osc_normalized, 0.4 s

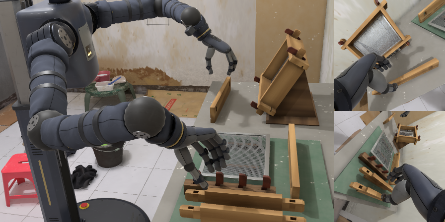R 497 -608 957, 44 -13 -89, 36 93 4, 46, tips 15 15 124, 21 76 126, 4 76 126, -12 75 122, -27 79 109. L 578 52 962, 0 0 -100, -97 24 0, 51, tips 15 -14 125, 21 -80 126, 4 -80 125, -12 -80 121, -27 -82 109. Camera 472 -1287 1413, -7 91 -41, 100 4 -8

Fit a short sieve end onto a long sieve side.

[0.037, -0.115, -0.105, -0.065, -0.058, 0.220, 0.30, 0.000, 0.029, 0.000, 0.000, -0.026, 0.000, 0.000, -0.021, 0.000, 0.000, -0.010, 0.000, 0.001, -0.016, -0.002, 0.010, 0.073, -0.142, -0.005, -0.004, -0.046, 0.24, 0.000, -0.031, 0.000, 0.000, 0.022, 0.000, 0.000, 0.010, 0.000, 0.000, 0.008, 0.000, 0.000, 0.013, 0.000]
